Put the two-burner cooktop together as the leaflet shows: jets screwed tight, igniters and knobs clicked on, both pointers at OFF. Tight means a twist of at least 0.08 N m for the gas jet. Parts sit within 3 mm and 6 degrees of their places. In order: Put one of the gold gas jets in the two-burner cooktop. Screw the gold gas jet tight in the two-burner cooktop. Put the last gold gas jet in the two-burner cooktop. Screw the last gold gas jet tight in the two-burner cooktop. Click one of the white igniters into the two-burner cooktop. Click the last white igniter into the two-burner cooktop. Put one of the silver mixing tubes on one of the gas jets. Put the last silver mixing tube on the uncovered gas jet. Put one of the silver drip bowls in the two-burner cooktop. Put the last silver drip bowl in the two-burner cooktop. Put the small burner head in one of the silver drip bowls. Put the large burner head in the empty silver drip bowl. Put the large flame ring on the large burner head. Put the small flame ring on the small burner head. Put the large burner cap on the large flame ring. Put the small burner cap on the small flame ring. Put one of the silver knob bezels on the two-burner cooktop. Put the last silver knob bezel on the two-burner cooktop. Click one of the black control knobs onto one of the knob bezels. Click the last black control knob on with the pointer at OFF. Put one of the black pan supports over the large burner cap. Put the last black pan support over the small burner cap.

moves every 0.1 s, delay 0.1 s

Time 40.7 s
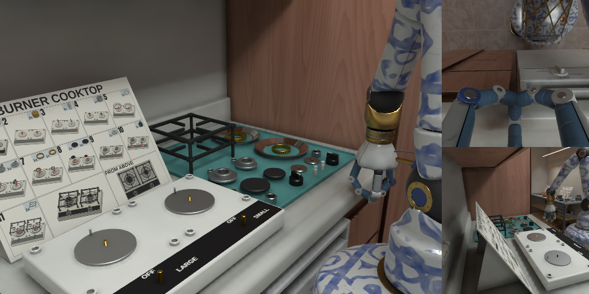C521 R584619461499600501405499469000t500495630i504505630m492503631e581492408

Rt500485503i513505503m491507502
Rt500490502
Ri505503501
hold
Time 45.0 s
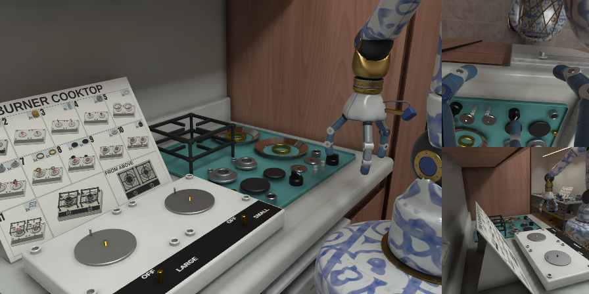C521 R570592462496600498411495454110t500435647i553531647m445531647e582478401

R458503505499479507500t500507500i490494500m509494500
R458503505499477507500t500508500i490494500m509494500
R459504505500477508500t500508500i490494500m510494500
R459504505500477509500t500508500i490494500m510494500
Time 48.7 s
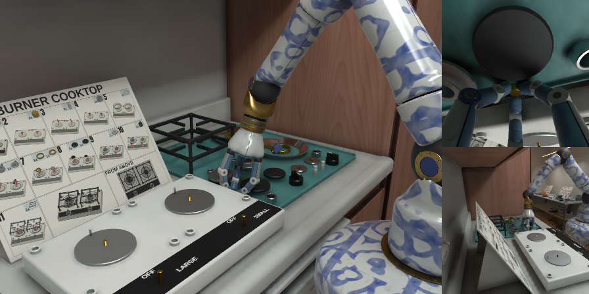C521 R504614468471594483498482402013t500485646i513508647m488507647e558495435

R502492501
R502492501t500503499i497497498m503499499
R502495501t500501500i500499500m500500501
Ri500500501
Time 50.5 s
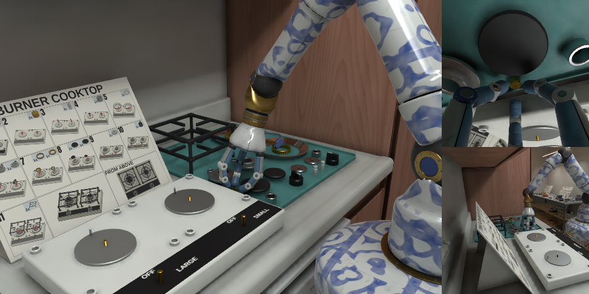C521 R505611469471594484498482402024t500480647i518510647m482510647e559494434

R500507500e504503507
R498507499e502504507
R498505500
hold
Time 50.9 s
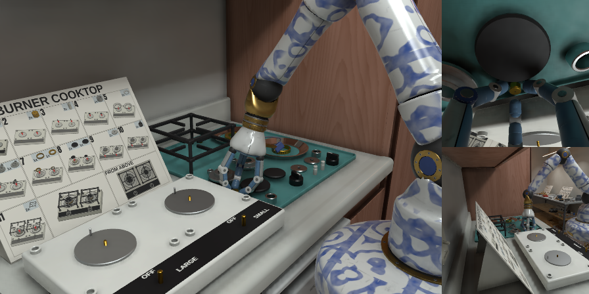C521 R505614469471594484498482402024t500480647i518510647m482510647e560495436

hold
Rt500502500i497499500m502499500
Rt500502499i497498499m503498499
Rt500505498i493496497m507496497
R500500499t500506498i493496497m508496497
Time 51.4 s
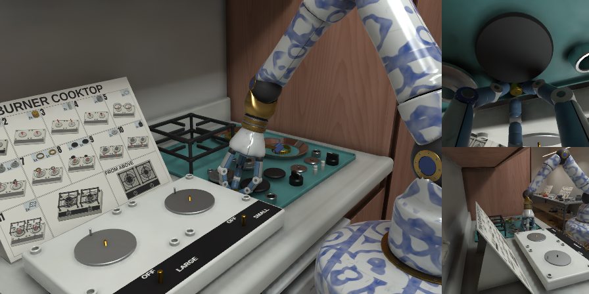C521 R505614469471594484498482402019t500483646i515509646m484509646e560495436

hold
Rt500502500i498499500m502499500
R500500500500501500500i498499499
R500500501500504500500m501499499
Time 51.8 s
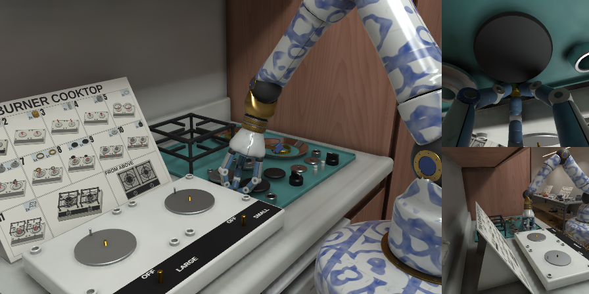C521 R505614468470594484498482402013t500485646i512508645m488507645e560495436

R500500502500507500500t500501499i499499499m500499499
R499500503501509499500
R499500504501511499500i500499500
R499500503500513499500t500502499i498498499m502499499
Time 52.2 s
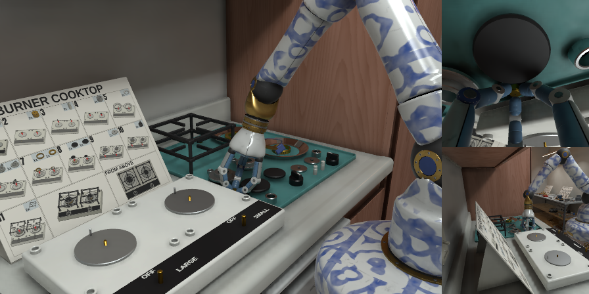C521 R504614470470594488486483402013t500485645i512508645m487507645e560494435

R498500504500514498500
R497500505501513496500i497498499
R497500505502513494500
R497500505502514491500
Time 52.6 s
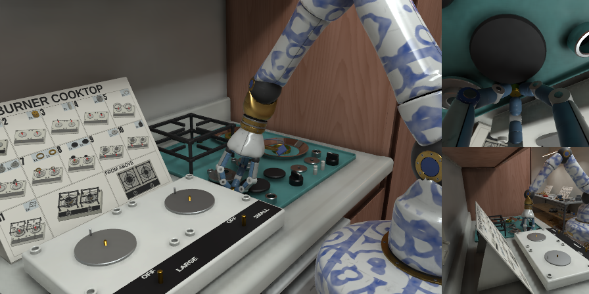C521 R504614472472596494466485407013t500485645i512507645m488507645e556494432

R497500505501514489500
R496501505501513487500t500503499i497498498m503498499
R496502505500513487500i496497498m503497499
R497502505500512488500t500504499i494497497m503496499
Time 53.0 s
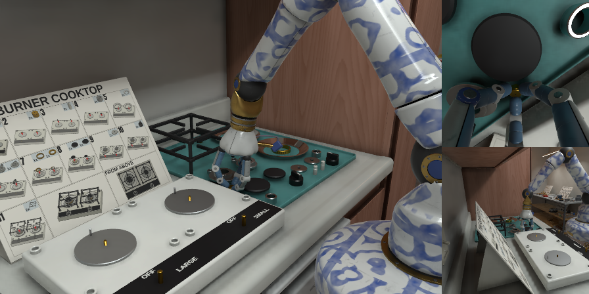C521 R503614474487599500446493416012t500486645i513507645m489508644e545496426

R498503505500510490500t500503499
R499503503500506494500i494498498m503497499
Ri495498498m503498499
R500502501
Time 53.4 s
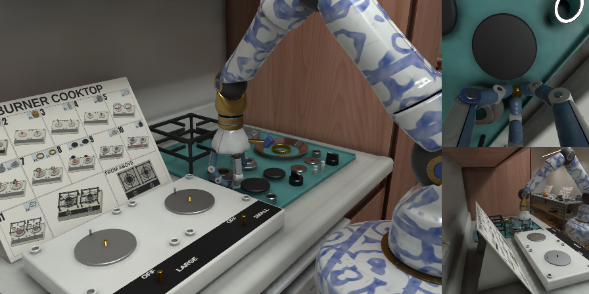C521 R502614476499600500436500423011t500487645i513507645m489507644e540498425

hold
hold
hold
Rt500501500i496499499m502499500
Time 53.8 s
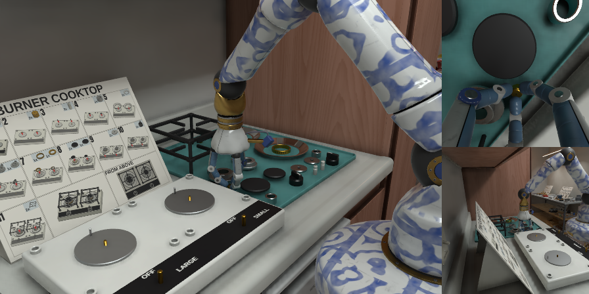C521 R502614476499600501436500423012t500487645i514507645m489507644e540498425

R501504501t500501500i499500500m501500500
Rt500499500i501500500m499500500
R500504500499500500500t500498500i501501500m498501500
hold
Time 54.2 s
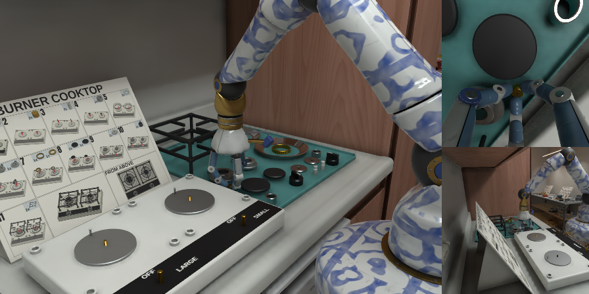C521 R503615476499600500436500423015t500486645i517507646m488508645e540499425

Rm499501500
Rt500499500
R501500499
Rt500500501i498501501m498500502
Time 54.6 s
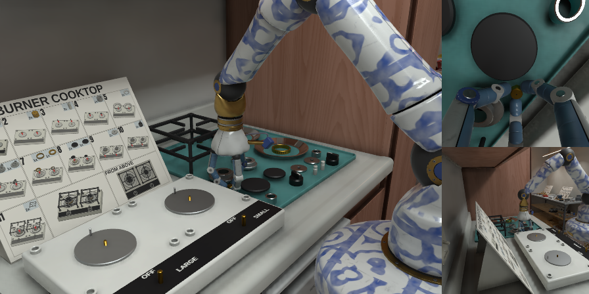C521 R502615476499600500436499423017t500484645i516508646m487508645e540499426

R501499499t500503501i496499501m501499502
hold
Rt500504500i495498500m504498500
Rt500502499i497498498m503498498
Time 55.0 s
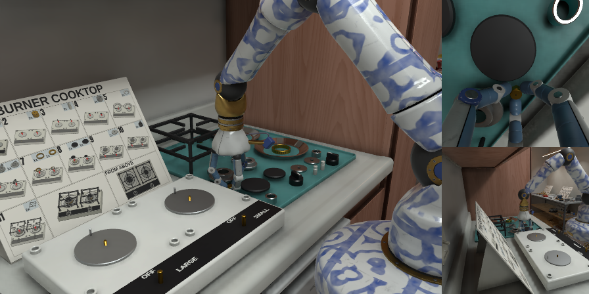C521 R503615475499600500436499423015t500486647i514508647m486508647e540499425

Rt500505497i493496496m507496496
Rt500505497i491495495m508495495
Ri492496496
Rm507496496
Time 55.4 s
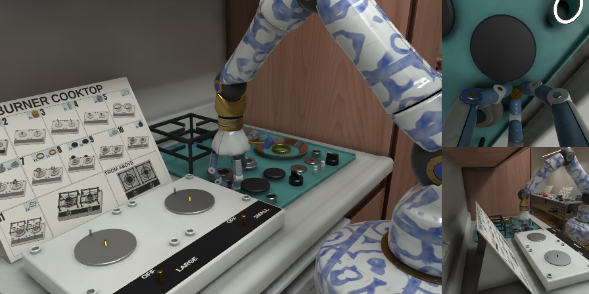C521 R503615475499600500436499423013t500486646i513507647m487507646e540499425

Rm507497497
hold
hold
R500496500
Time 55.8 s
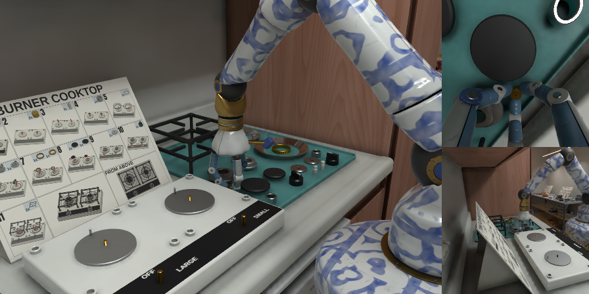C521 R503615475499600500436499423013t500486646i513507647m487507646e540499425

R500491500
R499480498
R496471494500499500500
R487470482500494500500
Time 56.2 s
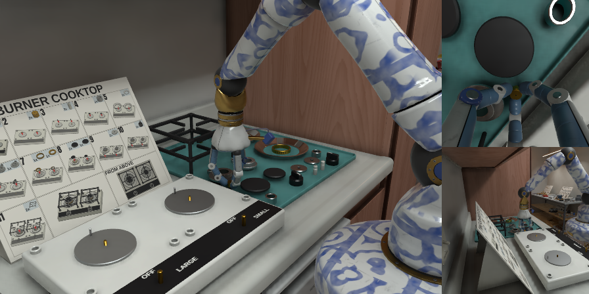C521 R502609475499600500436499423013t500487646i513507647m487507646e543495422

R476476470500487499500
R469485463500480499500
R467492460500475500500e493498484
R466495459500470500500e492499485
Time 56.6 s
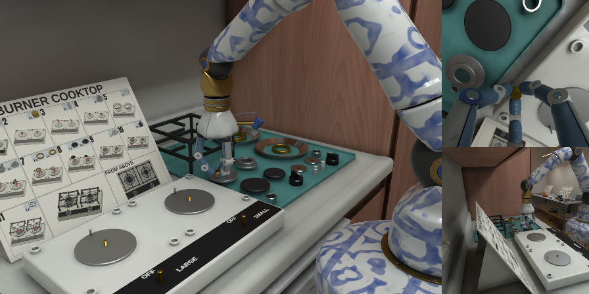C521 R492600461499600500455500411013t500487646i513507647m487507646e543492414

R466495458499467500500e493500488
R467494458499465500500
R467494457500463500500
R466496456500462500500
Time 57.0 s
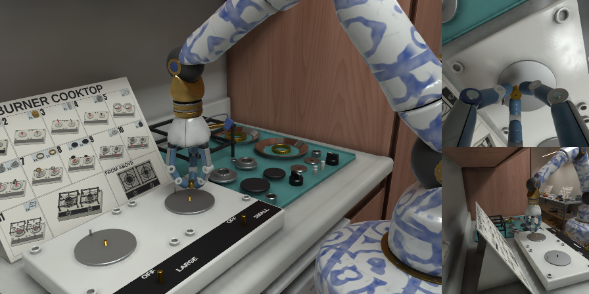C521 R478598443500600500505500400013t500487646i513507647m487507646e539493410

R466498456499463500500
R467498458499464501500
R468496458499465501500
R468496458500468501500
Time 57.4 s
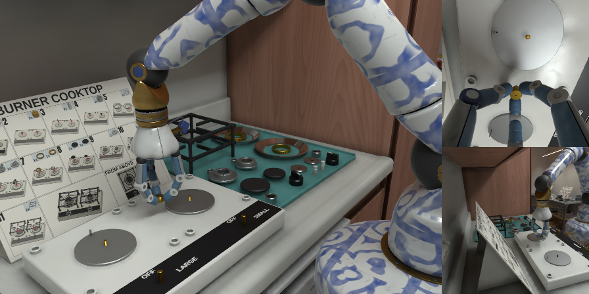C521 R463597424500600499557499418013t500487646i513507647m487507646e533496407

R468497458500471501500
R469499460500476500500e480516487
R471502464499482500500e479517487
R480508476499489501500e484514492
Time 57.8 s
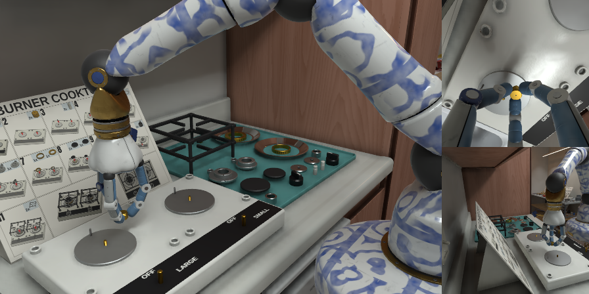C521 R450596406501600499585499447013t500487646i513507647m487507646e524503402

R491513491
R498509498500500501500
hold
R500500500
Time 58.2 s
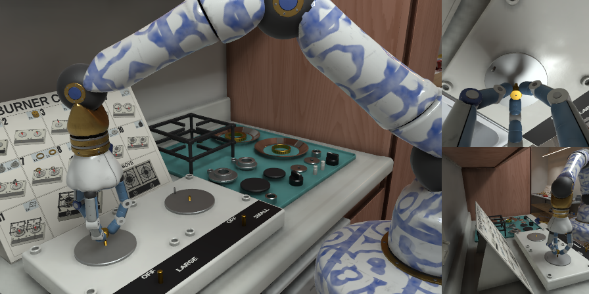C521 R446600401500600499588499453013t500487646i513507647m487507646e522506401

hold
hold
R501503501
R502506501
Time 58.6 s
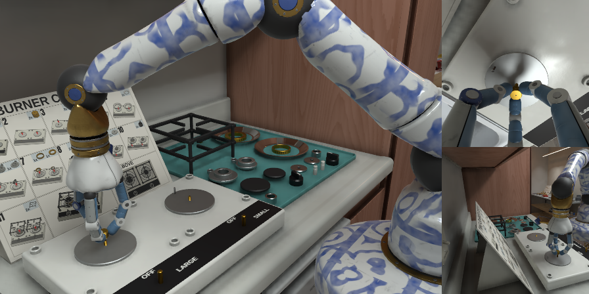C521 R446600402500600499588499453013t500487646i513507647m487507646e522506401

R502509501
R501510500
R500506500
hold
